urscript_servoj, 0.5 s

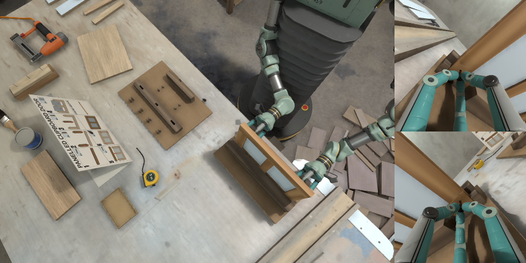R joints 22 -7 -56 60 -53 -78 -72, 593 9 88, 97 -24 -8, -13 -22 -97, 7, tips 0 -10 146, 11 6 146, -10 6 146. L joints 46 40 -94 63 -70 -50 -20, 667 293 88, 97 -24 -7, 0 -25 97, 7, tips 0 11 146, 11 -6 146, -10 -5 146. Torso joints 488. Base. Camera 983 67 1157, -25 -23 -94, -58 81 -4
servoj([0.3905, -0.1298, -0.9824, 1.0523, -0.9324, -1.3587, -1.2621]) # right
rq_move(242) # right
set_thumb([0.000, -0.010, 0.146]) # right
set_index([0.011, 0.006, 0.146]) # right
set_middle([-0.010, 0.006, 0.146]) # right
servoj([0.8058, 0.6971, -1.6446, 1.0940, -1.2210, -0.8667, -0.3500]) # left
rq_move(242) # left
set_thumb([0.000, 0.011, 0.146]) # left
set_index([0.011, -0.006, 0.146]) # left
set_middle([-0.010, -0.005, 0.146]) # left
set_torso([0.488])
set_base([0.000, 0.000, 0.0000])

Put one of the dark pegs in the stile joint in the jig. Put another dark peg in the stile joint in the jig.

servoj([0.4060, -0.1346, -0.9808, 1.0219, -0.9347, -1.3473, -1.2484]) # right
rq_move(255) # right
set_thumb([0.002, 0.005, 0.138]) # right
set_index([-0.007, -0.005, 0.134]) # right
set_middle([0.008, -0.004, 0.134]) # right
servoj([0.8177, 0.6746, -1.6493, 1.0506, -1.2388, -0.8546, -0.3226]) # left
rq_move(255) # left
set_thumb([0.000, -0.002, 0.139]) # left
set_index([-0.006, 0.004, 0.134]) # left
set_middle([0.009, 0.005, 0.133]) # left
set_base([0.000, 0.000, 0.0003])
